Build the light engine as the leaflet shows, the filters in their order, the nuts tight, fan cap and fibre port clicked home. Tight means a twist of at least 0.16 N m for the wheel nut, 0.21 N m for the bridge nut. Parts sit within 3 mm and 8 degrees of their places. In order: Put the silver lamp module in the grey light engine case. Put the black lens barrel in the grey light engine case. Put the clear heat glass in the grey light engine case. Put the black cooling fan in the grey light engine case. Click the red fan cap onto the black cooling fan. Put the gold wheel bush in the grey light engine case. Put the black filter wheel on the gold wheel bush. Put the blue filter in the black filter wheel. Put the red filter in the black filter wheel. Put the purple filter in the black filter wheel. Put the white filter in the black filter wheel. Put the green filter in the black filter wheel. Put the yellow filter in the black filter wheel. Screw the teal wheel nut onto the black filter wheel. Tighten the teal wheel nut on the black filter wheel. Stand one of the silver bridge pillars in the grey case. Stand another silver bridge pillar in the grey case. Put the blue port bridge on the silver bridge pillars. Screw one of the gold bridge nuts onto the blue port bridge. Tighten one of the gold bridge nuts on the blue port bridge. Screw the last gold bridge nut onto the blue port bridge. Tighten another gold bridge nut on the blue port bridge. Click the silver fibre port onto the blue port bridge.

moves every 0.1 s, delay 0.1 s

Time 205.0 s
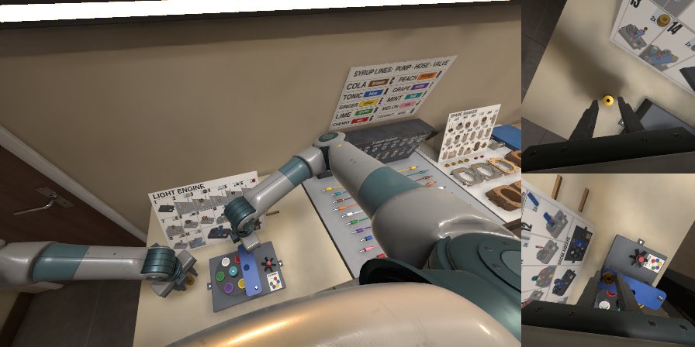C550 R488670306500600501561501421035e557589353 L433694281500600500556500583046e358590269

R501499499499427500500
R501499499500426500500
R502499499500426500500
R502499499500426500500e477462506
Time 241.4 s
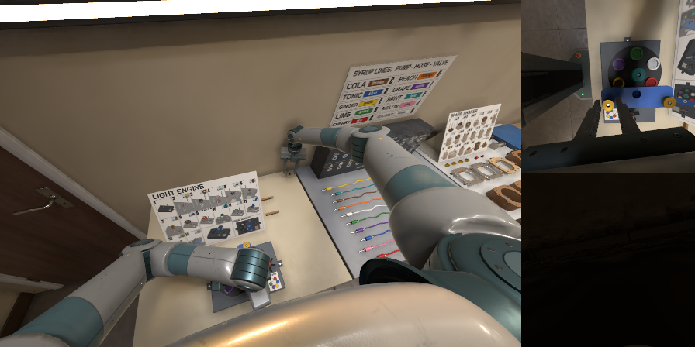C550 R543691416500600500600500494048e583583351 L497669272500600499453501588035e418632283

L500500500501427500500e499501499
L500500499500426500500e499499501
L500500499500426500500e499499502
L500499498500426500500e499498502
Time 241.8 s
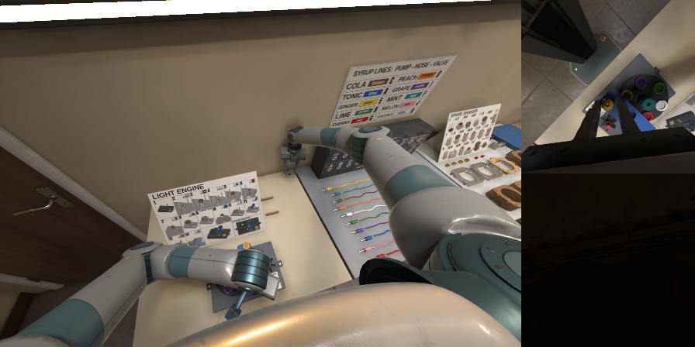C550 R542691416500600500600500494048e583583351 L497670272500600500403500526035e419633281

L499499498500426500500e499498502
L499499498500437500500e499498502
L499500499500458500500
hold
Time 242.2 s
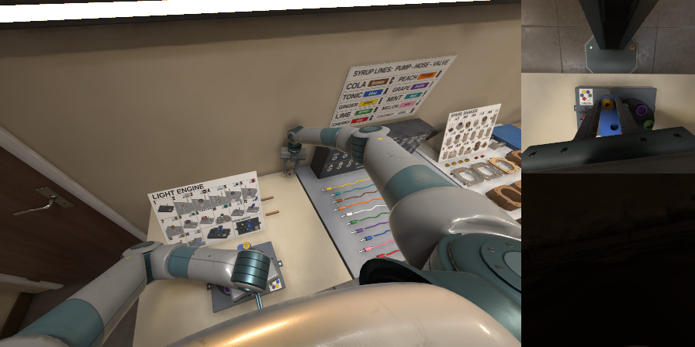C550 R542690416500600500600500494048e583583351 L497670272500600500413500451035e419633282

hold
L499499499500497500483
hold
hold
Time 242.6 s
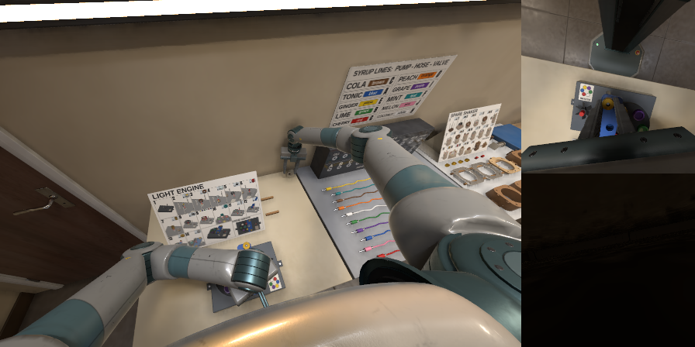C550 R542690416500600500600500494048e583583351 L497670272500600500419500441026e419633281

hold
L498499498500511500500
L498499498501532500490
L498499498501552500500e494466537
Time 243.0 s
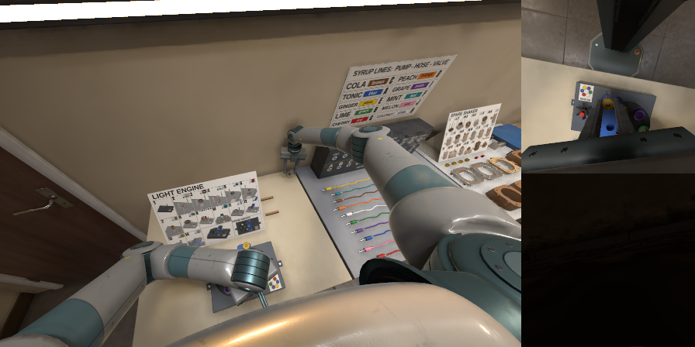C550 R542690416500600500600500494048e583583351 L497670272501600500416500445025e418633281

L498499498500565500500
L498499498500571500500
L498499498500573500500
L497499498500573500500
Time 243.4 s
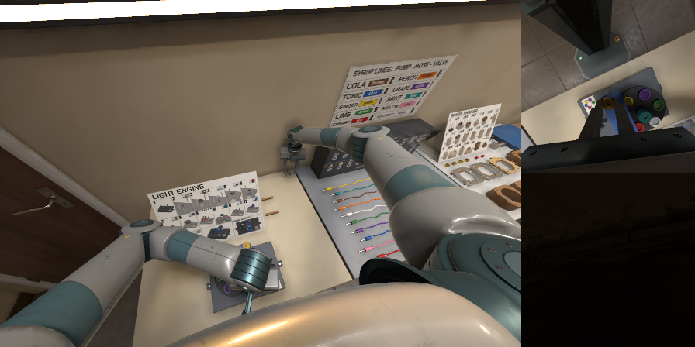C550 R542691416500600500600500494048e583583351 L497670272501600500401501511025e418622293

L497499498500573500500e506450539
L497499498500573500500
L497499498500574500500
L497499498501574500500e515449532
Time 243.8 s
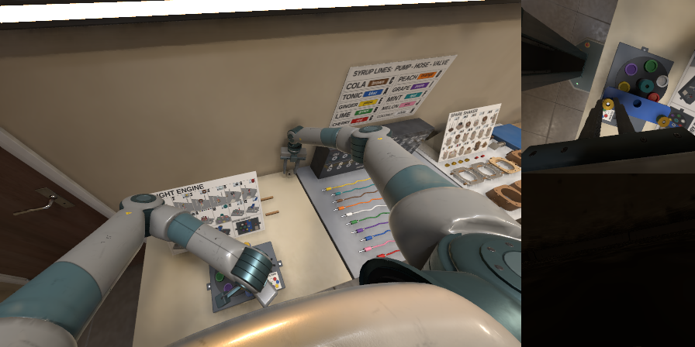C550 R542691416500600500600500494048e583583351 L497670272501600500439501579025e420608306

L497498497501574500500
L496498497500573500500
L496498498500573501500
L496498498501574501500e526448523
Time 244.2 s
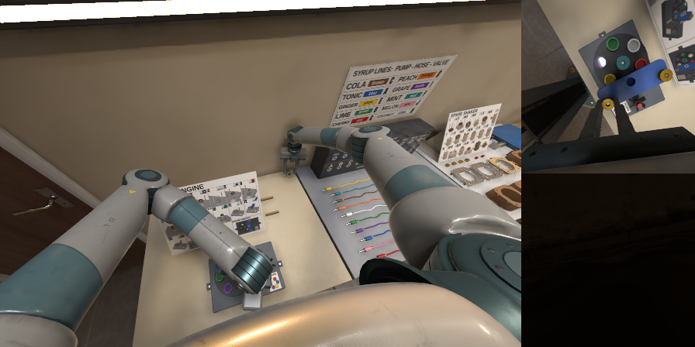C550 R542691416500600500600500494048e583583351 L497670272501600499515500599025e425593315

L496498498501574501500e529447521
L496498498501574501500e531446519
L496498499501573501500e534447515
L496498499501572501500e536448512
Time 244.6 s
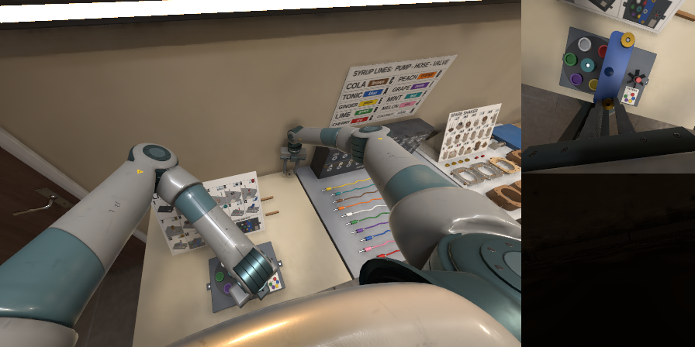C550 R542691416500600500600500494048e583583351 L497670272501600499582500558025e434577322

L496498499501571501500e538449509
L497498499501569501500e528462506
L497498499501568501500e515479503
L497498499501567500500e508487501
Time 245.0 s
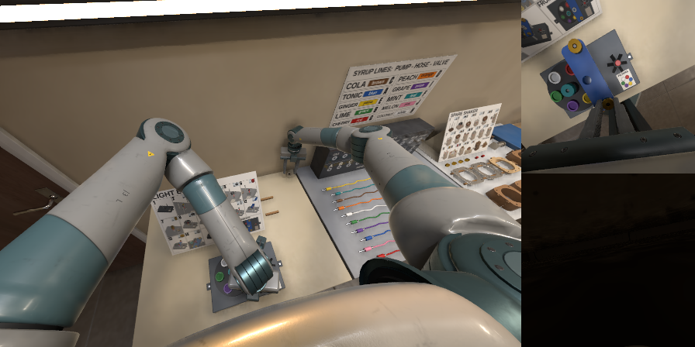C550 R542691416500600500600500494048e583583351 L497670272500600499599500484025e445563325

L497498499501567500500e498499500
L497498499501567500500e499498500
L497498499501567500500e497499500
L497498499501567500500e500496500
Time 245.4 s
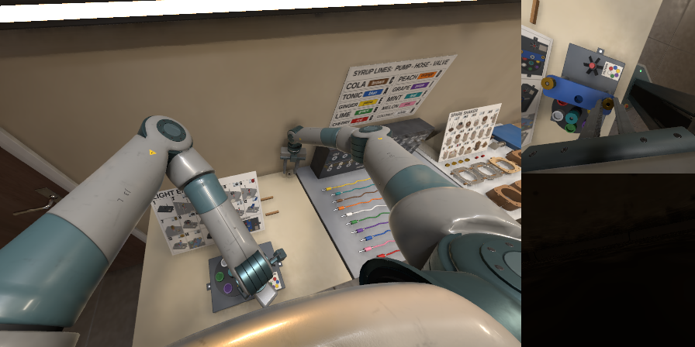C550 R542690416500600500600500494048e583583351 L497670272500600500563500422025e446561325

L498498499501567500500e504490501
L498498499501567500500e504490501
L498497499501568500500e515480500
L498497499501570500500
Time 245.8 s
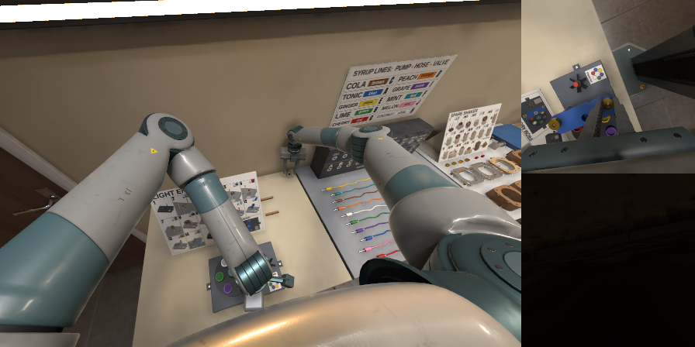C550 R542690416500600500600500494048e583583351 L497670272500600500504500400025e447560325

L498497499501561500500
L498497499501541500500
hold
L498497499501509500500
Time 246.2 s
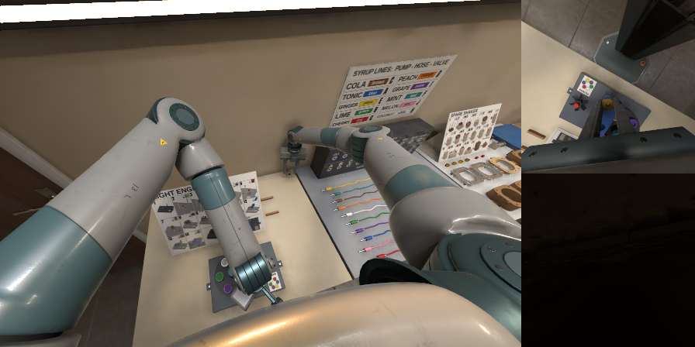C550 R542691416500600500600500494048e583583351 L497670272500600500439500421025e455552325

hold
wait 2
L499499498500500500500
hold
hold
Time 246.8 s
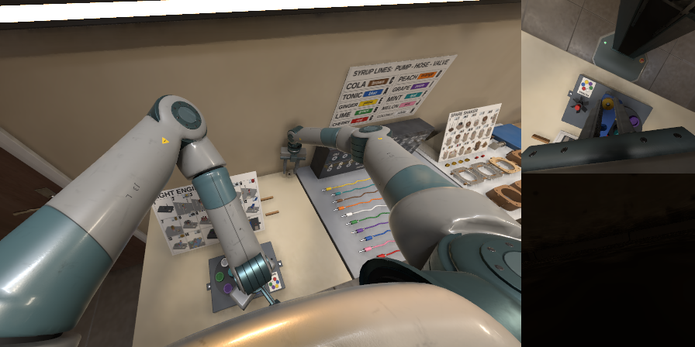C550 R542691416500600500600500494048e583583351 L497670272500600500435500424025e457550325

hold
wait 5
L499499499500500500515
L499499499500500500510
hold
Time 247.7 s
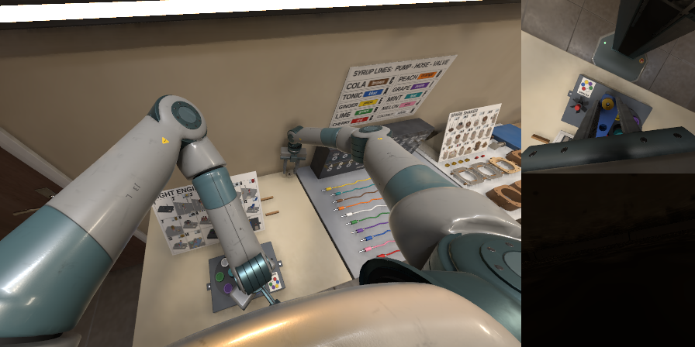C550 R542691416500600500600500494048e583583351 L497670272500600500435500424040e457550325

L500500499
L499499499501488500500e484512502
L499499498501466500500
L497498498500446500500
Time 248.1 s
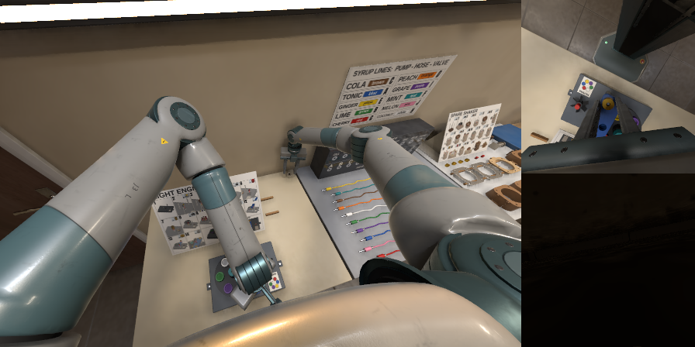C550 R542691416500600500600500494048e583583351 L497670272500600500440500420035e456551325

L497499498500433500500
L497500498500429500500
L499500498500427501500
L499500498500427501500
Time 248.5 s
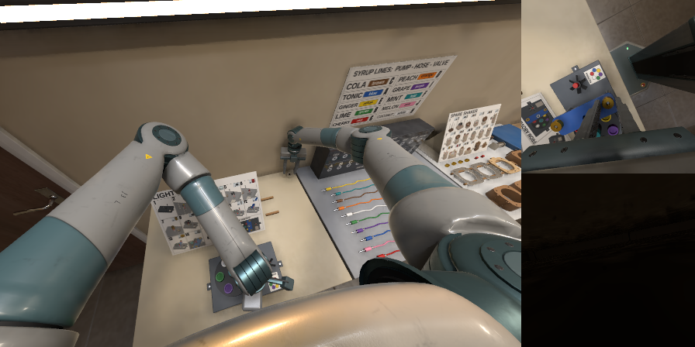C550 R542691416500600500600500494048e583583351 L497670272500600500508500400035e443565324

L499500498500426500500
L499500498501426500500
L499500499501426500500
L499499499500426500500
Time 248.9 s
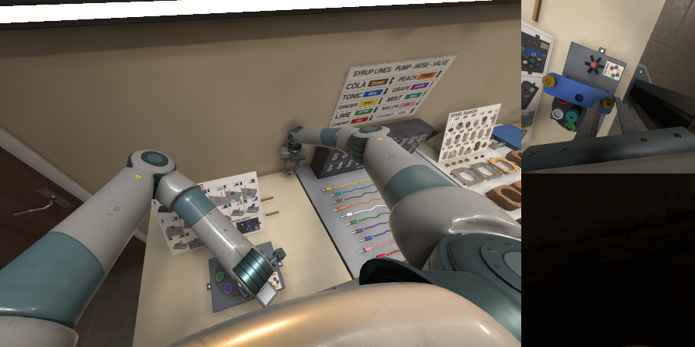C550 R542691416500600500600500494048e583583351 L497670272500600500578500438035e432581320

L500499499500426500500
L500500499500426500500
L499500498501427500500
L499500498501427500500
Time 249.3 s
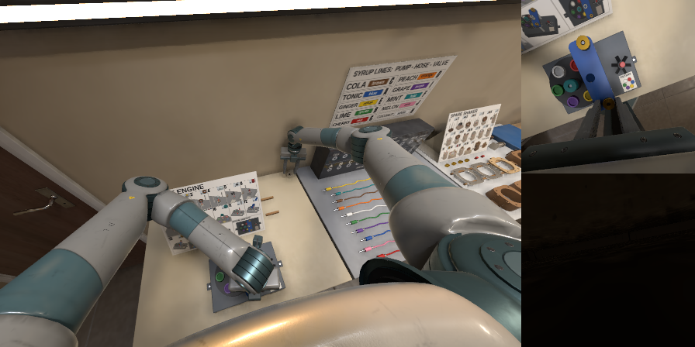C550 R542691416500600500600500494048e583583351 L497670272500600499599500515035e424597313

L498499498501426500500
L499500499500426500500
L499500499500426500500
L499500499500426500500
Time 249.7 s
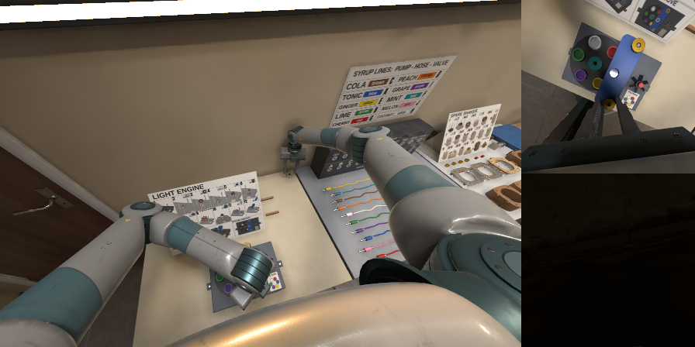C550 R542691416500600500600500494048e583583351 L497670272500600499556501583035e419612302

L499500498501426501500
L499500498501426501500
L499500498501427501500e503538458
L499500499501427500500e501526470
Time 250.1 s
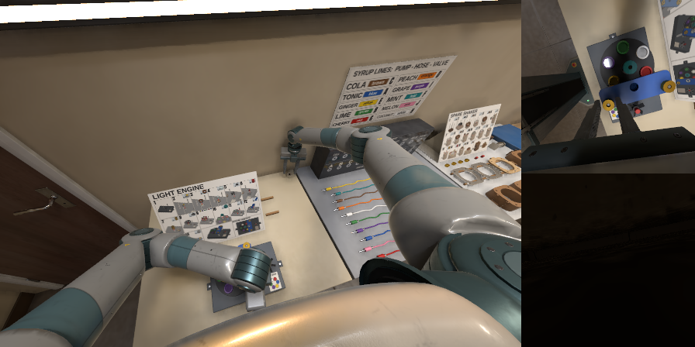C550 R542691416500600500600500494048e583584351 L497670272500600499478501597035e418627289

L499500499501426500500e500513484
L499499499501426500500e500504495
L500499500500426500500e500500500
L500499499500426500500e499499502
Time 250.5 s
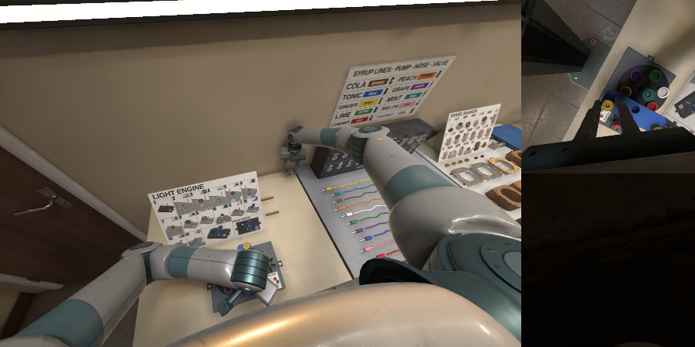C550 R542691416500600500600500494048e583584351 L497670272500600500414500550035e418633281

L500499499500426500500e499498502
L499499499500426500500e499498502
L499499499500426500500e499498502
L499500499500439500500e499498502
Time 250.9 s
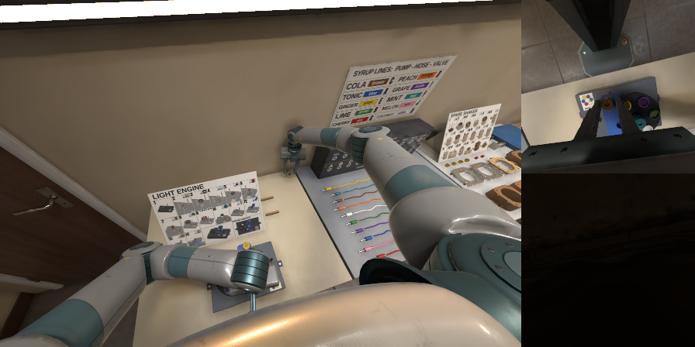C550 R542691416500600500600500494048e583583351 L497670272501600500404501471035e418633281

L499500499500460500500
hold
hold
L499499498500498500483
